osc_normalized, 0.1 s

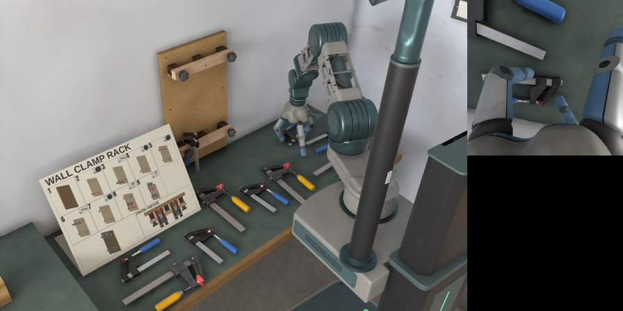R 608 -208 24, 6 -2 -100, 37 93 1, 64, tips 0 -42 158, 124 0 138, 0 41 157, -124 0 138. Base. Camera -533 855 1119, 65 -45 -61, -57 -82 0

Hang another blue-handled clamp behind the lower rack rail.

[-0.001, 0.000, -0.010, 0.000, 0.000, 0.000, 0.20, 0.000, 0.000, 0.000, 0.000, 0.000, 0.000, 0.000, 0.000, 0.000, 0.000, 0.000, 0.000, 0.000, 0.000, 0.000]
